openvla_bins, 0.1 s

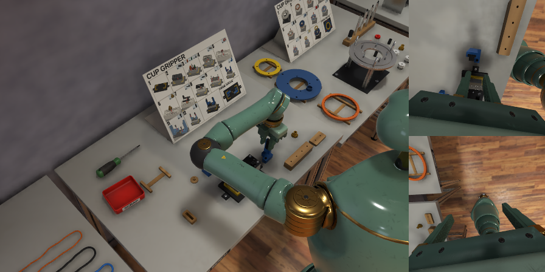R 759 -58 1294, 0 65 76, 82 43 -37, 110. L 223 28 1372, 0 64 76, 64 59 -49, 27. Base. Camera 1184, 0 -65 -76

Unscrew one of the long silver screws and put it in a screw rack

128 128 128 128 128 128 255 118 136 119 129 153 158 64 128 128 128
